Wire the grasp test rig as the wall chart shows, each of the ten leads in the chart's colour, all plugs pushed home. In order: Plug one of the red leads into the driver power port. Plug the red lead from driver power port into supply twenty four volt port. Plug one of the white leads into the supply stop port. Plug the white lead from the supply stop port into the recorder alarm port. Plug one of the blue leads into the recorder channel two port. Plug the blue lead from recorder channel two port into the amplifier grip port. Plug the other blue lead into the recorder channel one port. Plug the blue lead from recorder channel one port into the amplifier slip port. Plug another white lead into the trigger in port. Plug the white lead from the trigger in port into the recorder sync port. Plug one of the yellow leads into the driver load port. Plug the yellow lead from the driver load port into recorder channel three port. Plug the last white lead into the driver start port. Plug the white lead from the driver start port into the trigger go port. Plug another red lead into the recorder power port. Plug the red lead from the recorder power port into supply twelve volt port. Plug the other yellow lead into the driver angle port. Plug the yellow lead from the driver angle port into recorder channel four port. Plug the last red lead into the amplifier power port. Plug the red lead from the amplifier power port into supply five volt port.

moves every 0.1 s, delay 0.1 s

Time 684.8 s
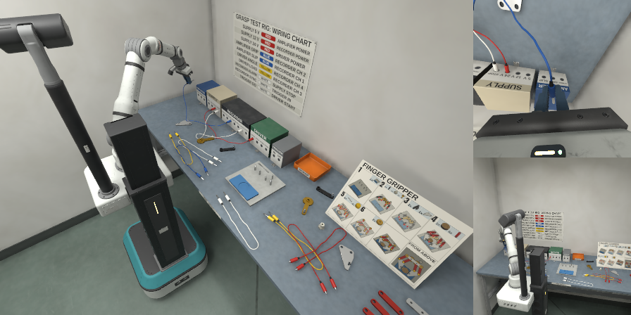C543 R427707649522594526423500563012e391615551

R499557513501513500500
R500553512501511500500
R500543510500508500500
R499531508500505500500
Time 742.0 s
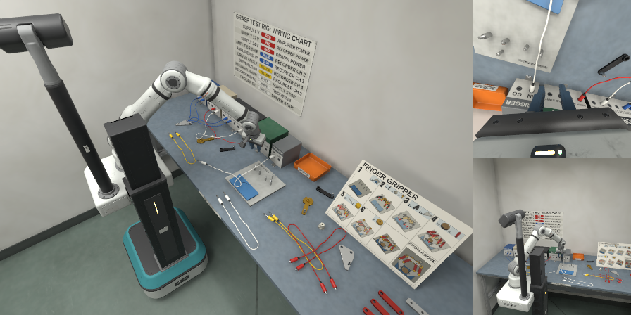C543 R528723503516594529412501547028e443615485

R450497503500468501500
R449502503500469501500
R449506503500469501500
R450508502500468501500
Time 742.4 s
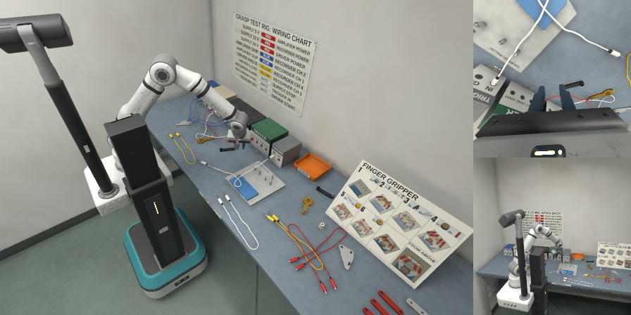C543 R506722504501594533400500502028e435608484

R451510501500468501500
R452512501500468501500
R452514501501468501500
R453515501500469501500
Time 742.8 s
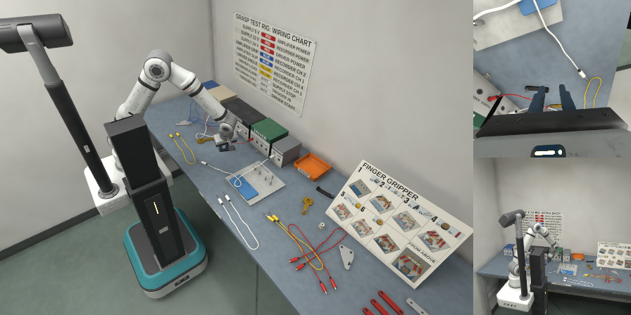C543 R485727505485594530411500455028e430604485

R455516500500471500500
R458516500500473500500
R463514500500479501500
R471512500500486501500
